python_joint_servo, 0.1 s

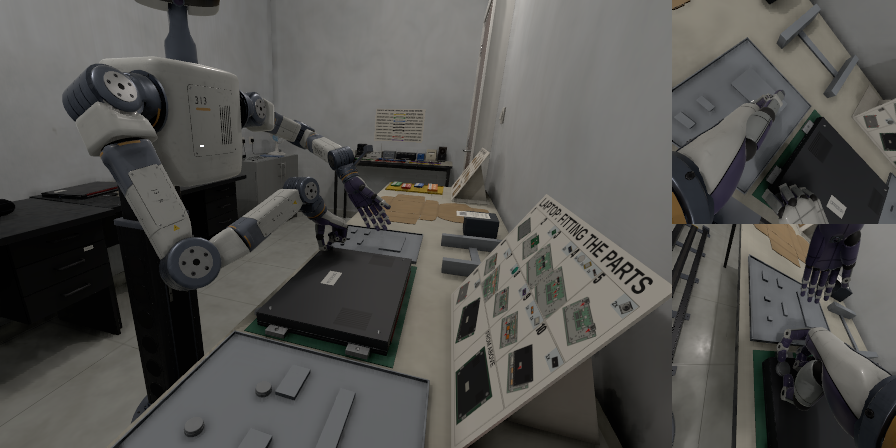R joints 28 5 -64 106 21 -74 11, 380 153 20, 2 2 -100, 50 87 3, 4, tips 6 33 107, 28 58 108, 6 45 70, -9 41 62, -21 41 56. L joints 6 77 -29 127 53 -43 129, 465 256 111, 30 -81 -50, -54 -58 61, 30, tips 56 -104 74, 27 -143 97, 4 -154 102, -18 -145 97, -40 -123 85. Torso joints 719. Base. Camera 688 -689 380, -31 90 -30, 94 33 3
right.servo_j([0.481, 0.082, -1.112, 1.844, 0.367, -1.294, 0.195])
right.gripper.move(0.004)
right.move_thumb(0.006, 0.033, 0.107)
right.move_index(0.028, 0.058, 0.108)
right.move_middle(0.006, 0.045, 0.070)
right.move_ring(-0.009, 0.041, 0.062)
right.move_little(-0.021, 0.041, 0.056)
left.servo_j([0.108, 1.352, -0.500, 2.215, 0.918, -0.744, 2.247])
left.gripper.move(0.030)
left.move_thumb(0.056, -0.104, 0.074)
left.move_index(0.027, -0.143, 0.097)
left.move_middle(0.004, -0.154, 0.102)
left.move_ring(-0.018, -0.145, 0.097)
left.move_little(-0.040, -0.123, 0.085)
torso.move(0.719)
base.move(0.000, 0.000, 0.000)

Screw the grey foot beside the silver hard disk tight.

right.servo_j([0.481, 0.079, -1.113, 1.841, 0.366, -1.293, 0.196])
right.gripper.move(0.000)
right.move_thumb(0.012, 0.037, 0.105)
right.move_index(0.024, 0.055, 0.106)
left.servo_j([0.108, 1.353, -0.501, 2.213, 0.921, -0.743, 2.245])
left.gripper.move(0.029)
left.move_thumb(0.057, -0.104, 0.074)
left.move_middle(0.004, -0.153, 0.103)
left.move_ring(-0.018, -0.145, 0.098)
left.move_little(-0.040, -0.122, 0.085)
